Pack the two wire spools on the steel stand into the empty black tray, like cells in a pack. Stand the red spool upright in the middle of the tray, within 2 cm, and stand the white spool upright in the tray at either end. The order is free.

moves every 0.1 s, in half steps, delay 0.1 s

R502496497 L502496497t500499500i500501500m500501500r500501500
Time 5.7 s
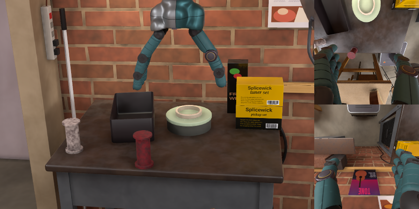C522 R655617641501600500402501518202t500381732i537616735m500616735r463616735e689487543 L509628605500600500599500483202t500620732i537383734m500383734r463383734e542473522

L491498499500498500500t500494500i500506500m500506500r500506500
L477502501502496501500t500488500i500512500m500512500r500512500
L452508506501492503500t500488500i500512500m500512500r500512500
L427514508501488503500t500490500i500511500m500511500r500511500
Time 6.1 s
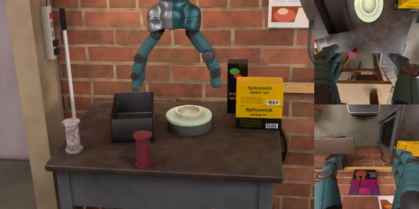C522 R655617641501600500402501518202t500381732i537616735m500616735r463616735e689487543 L503629606499600500599501486186t500609732i537395735m500395735r463395735e541474525

L409518512501486503500t500493500i500511500m500511500r500511500
L399520513501486506500t500494500i500511500m500511500r500511500
L396520513501484506500t500494500i500511500m500511500r500511500
L394518512503484507500t500493500i500511500m500511500r500511500
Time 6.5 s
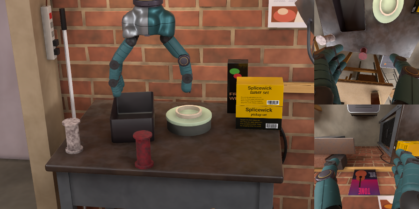C522 R655617641501600500402501518202t500381732i537616735m500616735r463616735e689487543 L482634609498600498600502497166t500601732i537408735m500408735r463408735e536482535

L394520512503484507500t500492500i500511500m500511500r500511500
L396520513503484507500t500491500i500511500m500511500r500511500
L396520513503484509500t500491499i500511500m500511500r500511500
L395520515503486509500t500491499i500511500m500511500r500511500
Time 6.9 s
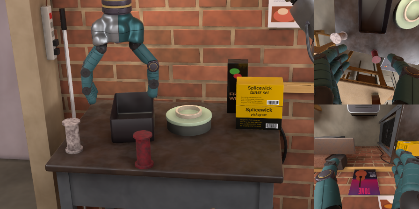C522 R655617641501600500402501518202t500381732i537616735m500616735r463616735e689487543 L462639612497600497600504507146t500593733i537419735m500419735r463419735e530490542

L396520513503486509500t500490499i500512500m500512500r500512500
L395522515503484509500t500490500i500512500m500512500r500512500
L400528514503484509500t500489500i500512500m500512500r500512500
L409534512504486508500t500489500i500505500m500505500r500505500
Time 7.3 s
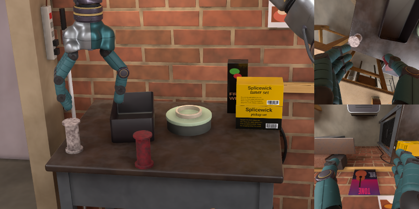C522 R655617641501600500402501518202t500381732i537616735m500616735r463616735e689487543 L439644615494600496598507519121t500582732i537433735m500433735r463433735e521504551

L431536508504488508500t500489500i500504500m500504500r500504500
L462532503504492508500t500489500i500502500m500502500r500502500
L487520501503496507500t500489500
L498502499503498507500t500496500i500504500m500504500r500504500
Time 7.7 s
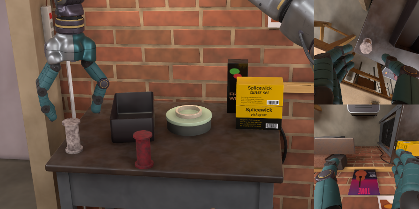C522 R655617641501600500402501518202t500381732i537616735m500616735r463616735e689487542 L426653617492600496596509526104t500570732i537438735m500438735r463438735e514519556

L504494498i500501500m500501500r500501500
Lt500499500
Lt500492499i500503499m500503499r500503499
Lt500497500i500499500m500499500r500499500
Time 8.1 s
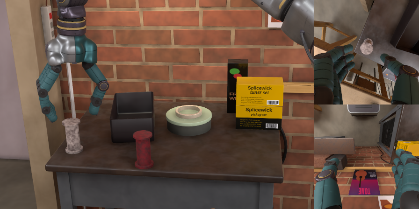C522 R655617641501600500402501518202t500381732i537616735m500616735r463616735e689487543 L426653617490599497596511527099t500567732i537440735m500440735r463440735e515518556

Lt500497500i500501500m500501500r500501500
L502492497t500501500i500498500m500498500r500498500
L505490496
hold
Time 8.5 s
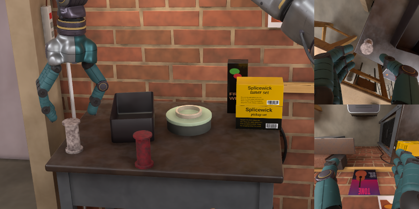C522 R655617641501600500402501518202t500381732i537616735m500616735r463616735e689487543 L426653617490599497596511527095t500563732i537440735m500440735r463440735e515518556

hold
hold
L497508498t500498500i500502500m500502500r500502500
L494520498t500492500i500508500m500508500r500508500
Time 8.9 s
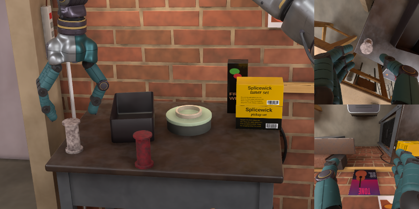C522 R655617641501600500402501518202t500381732i537616735m500616735r463616735e689487543 L426653617490599497596511527096t500563732i537439734m500439734r463439734e515518556

L495534497t500488500i500512500m500512500r500512500
L497540498t500488500i500512500m500512500r500512500
L499542497t500497500i500501500m500501500r500501500
L501538498t500491498i500504499m500504499r500504499
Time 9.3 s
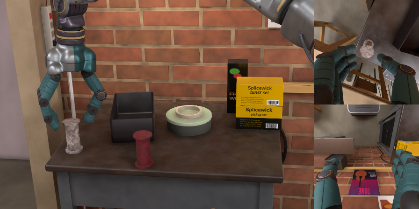C522 R655617641501600500402501518202t500381732i537616735m500616735r463616735e689487543 L425661617490599497596510527074t500553732i537451734m500451734r463451734e513522558

L502532497t500497500i500502500m500502500r500502500
L502524497t500494500i500504500m500504500r500504500
L502510497t500500501i500501501m500501501r500501501
L503500495500500500500t500497500i500501500m500501500r500501500
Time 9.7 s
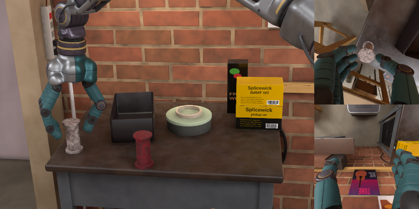C522 R655617641501600500402501518202t500381732i537616735m500616735r463616735e689487543 L425668617490599497596511527067t500548731i537453734m500453734r463453734e512527560

Lt500502500
hold
Lt500498500i500503500m500503500r500503500
Lt500492500i500508500m500508500r500508500
Lt500489500i500512500m500512500r500512500
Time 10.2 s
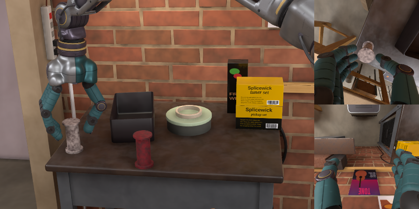C522 R655617641501600500402501518202t500381732i537616735m500616735r463616735e689487543 L425668617490599497596510527063t500547731i537456734m500456734r463456734e512527559

Lt500489500i500512500m500512500r500512500
Lt500489500i500512500m500512500r500512500
Lt500489500i500512500m500511500r500511500
Lt500489500i500511500m500511500r500511500
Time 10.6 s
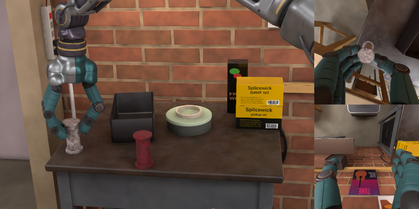C522 R655617641501600500402501518202t500381732i537616735m500616735r463616735e689487543 L425668617490599497596510527039t500535731i537468734m500468734r463468734e512527559

Lt500500501i500501500m500501500r500501500
Lt500498499i500500499m500501499r500500499
Lt500496498i500500499m500502499r500500499
Lt500494497i500502499m500503499
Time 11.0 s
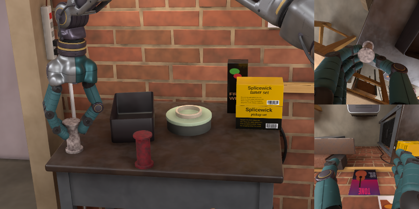C522 R655617641501600500402501518202t500381732i537616735m500616735r463616735e689487543 L425668617490599497596510527030t500530731i537473734m500473734r463474734e512527559

Lt500494498i500503499m500504499r500503499
Lr500502500
Li500504499m500504499r500502500
hold
L501492498t500495499m500505499
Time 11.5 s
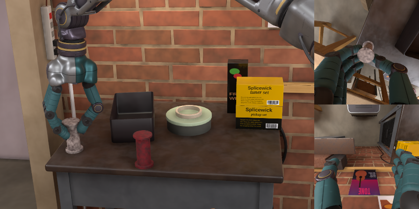C522 R655617641501600500402501518202t500381732i537616735m500616735r463616735e689487543 L425668617490599497596510527027t500529731i537474734m500473734r463476733e512527560

L501480498i500504499r500501500
L502460497
L502432497t500494498i500505499
L503406499t500493498m500505498r500501500
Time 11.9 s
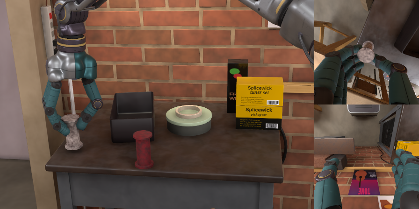C522 R655617641501600500402501518202t500381732i537616735m500616735r463616735e689487543 L425661617490599497596511527027t500529731i537474734m500474734r463477733e513523558

L510392510501502498500
L521394522500504500500t500492497i500506498m500506498r500502499
L538414543498506499500t500492498
L558436564498510499500
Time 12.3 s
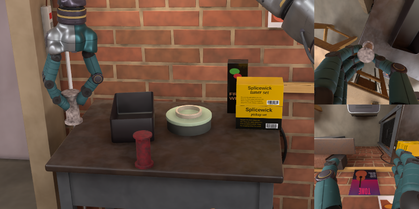C522 R655617641501600500402501518202t500381732i537616735m500616735r463616735e689487543 L428643621489599498596511525026t500528731i537474734m500474734r463478733e516515555

L566464577498512499500
L571482583498512499500
L573494585498510499500
L573496585500510500500
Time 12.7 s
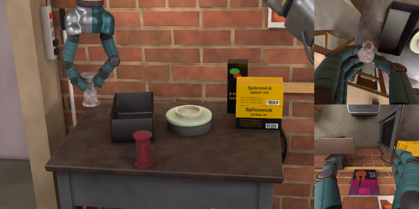C522 R655617641501600500402501518202t500381732i537616735m500616735r463616735e689487543 L443637640490599498598510516026t500528731i537474734m500474734r463479733e524515562

L572496582502512501500
L572498582503512499500
R502496497 L572498582503512499500
L569502579502512501500
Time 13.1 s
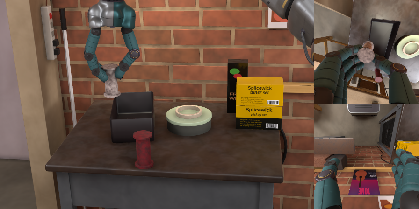C522 R655617641501600500402501518202t500381732i537616735m500616735r463616735e689486542 L458637658490599499599510508026t500528731i537474734m500474734r463479733e531522571

L567506578502512501500
L560514568503510499500
L541520546503508499500
L522522520503506499500
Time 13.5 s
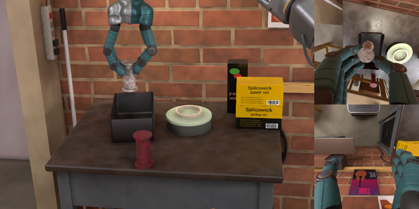C522 R655617641501600500402501518202t500381732i537616735m500616735r463616735e689486542 L470641673489599499599511500026t500528731i537474734m500474734r463479733e535532579

L507512505
hold
hold
hold
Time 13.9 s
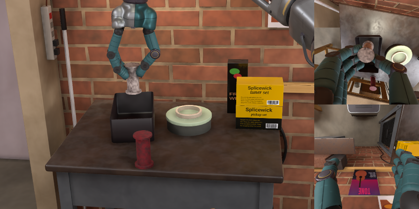C522 R655617641501600500402501518202t500381732i537616735m500616735r463616735e689486542 L470643675490599500599510499026t500528731i537474734m500474734r463479733e536533579

L502496497
L502496497
hold
L502494494
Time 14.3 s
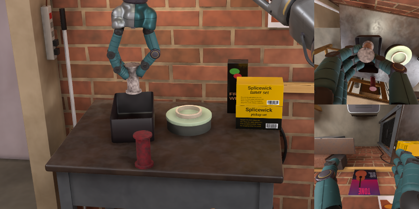C522 R655617641501600500402501518202t500381732i537616735m500616735r463616735e689487543 L471643675490599500599510499026t500528731i537474734m500474734r463479733e536533579

R503496495
hold
hold
hold
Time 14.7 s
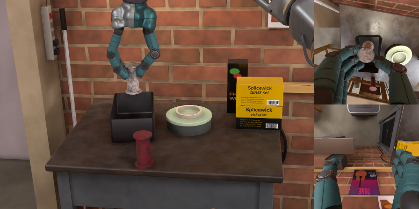C522 R655617641501600500402501518202t500381732i537616735m500616735r463616735e689486542 L470643674490599500599510499026t500528731i537474734m500474734r463479733e535532579

L501508496
L498524496500498500500
L498544496
L499558497
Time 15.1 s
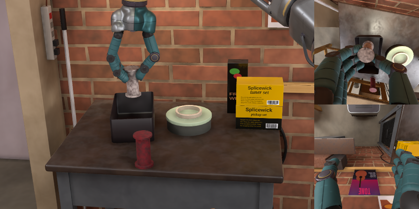C522 R655617641501600500402501518202t500381732i537616735m500616735r463616735e689486542 L470647674490599500599510500026t500528731i537474734m500474734r463479733e535534580

L502564497
L503564495
R502496497 L502550497
L503536495
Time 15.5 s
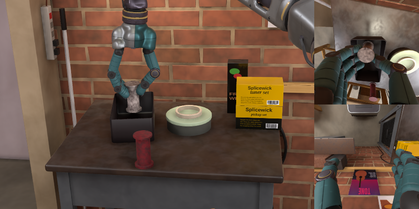C522 R655617641501600500402501518202t500381732i537616735m500616735r463616735e689486542 L470662674490600499600510500026t500528731i537474734m500474734r463479733e534541582

L502522497
L503516495
L502506497
L502498497
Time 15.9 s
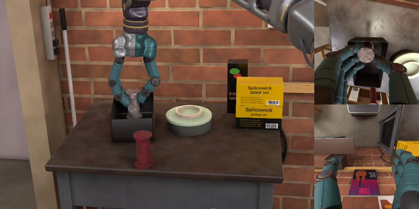C522 R655617641501600500402501518202t500381732i537616735m500616735r463616735e689486542 L470667674490599500599510500026t500528731i537474734m500474734r463479733e534545583

hold
hold
Lt500495499i500505499m500505499
Lt500498499i500502499m500502499
Lt500501500i500499500m500499500r500499500
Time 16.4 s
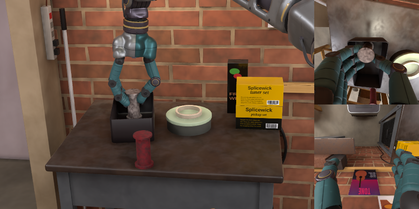C522 R655617641501600500402501518202t500381732i537616735m500616735r463616735e689487543 L470667674490599500599510500026t500528731i537474734m500474734r463479733e534544583

Lt500501500i500499500m500498500r500498500
Lt500502500i500498500m500498500r500497500
Lt500503500i500498500m500497500r500497500
Lt500506500i500494500m500494500r500493501
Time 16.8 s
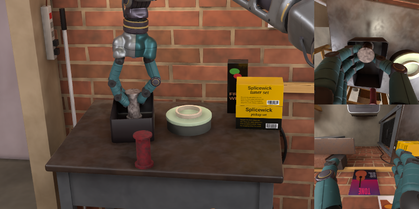C522 R655617641501600500402501518202t500381732i537616735m500616735r463616735e689487543 L470668674490599500599510500031t500530731i537472734m500471734r463476733e534544583

Lt500510500i500491500m500492500r500489501
Lt500508500r500489501
Lr500492501
hold
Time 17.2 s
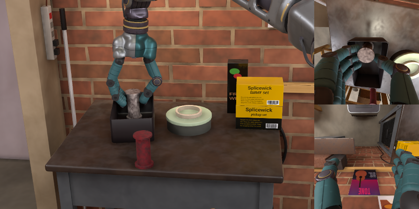C522 R655617641501600500402501518202t500381732i537616735m500616735r463616735e689487543 L470668674490599500599510500046t500538732i537464734m500464734r463466734e534545583

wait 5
L502494497
hold
hold
hold
L503488495t500506500i500494500m500494500r500493500
L503478495
L502464497
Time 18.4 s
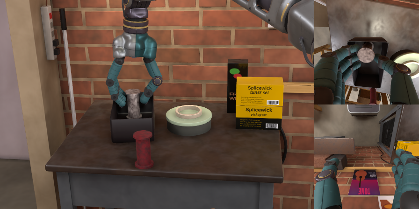C522 R655617641501600500402501518202t500381732i537616735m500616735r463616735e689487543 L470667674490599500599510500049t500540732i537462734m500463734r463463734e534544582

L502452494
L502428487t500505500i500495500m500495500r500495500
L504412473
L510418444499498502500
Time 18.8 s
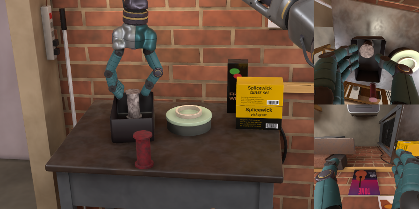C522 R655617641501600499402501518202t500381732i537616735m500616735r463616735e689487543 L470656673490599501599510500063t500547732i537455734m500456735r463455734e535532579

L515440415i500499500e505404455
L517466395498496499500e500408447
L516482389497494498500
L515494387497494498500
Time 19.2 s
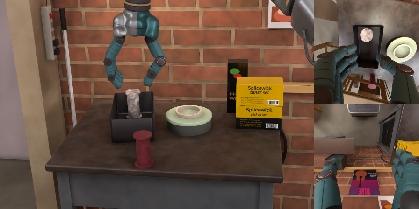C522 R655617641501600499402501518202t500381732i537616735m500616735r463616735e689487543 L472645655488599501599512502068t500549732i537453734m500453735r463453734e537508566

R501498498 L517496388497492498500
L515498384497492498500
L516498385495492497500
L516498385494492498500
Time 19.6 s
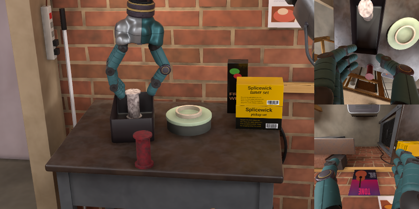C522 R655617641501600499402501518202t500381732i537616735m500616735r463616735e689487543 L476646631488599502599511507068t500549732i537453734m500453735r463453734e539493552

L517498388494492498500
L515500387496492499500
L514502388497492498500
L514508393497492498500
